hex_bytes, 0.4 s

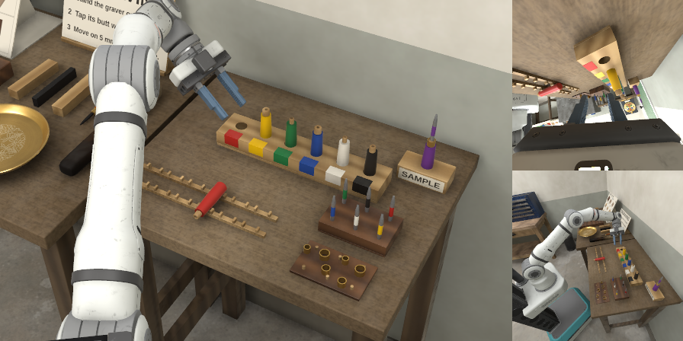R -55 933 1195, 62 59 -52, 73 -19 65, 36. Base. Camera 1039, 0 68 74, 100 1 0

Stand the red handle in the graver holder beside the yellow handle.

7115E592E9CFBC9C5DADA800800800
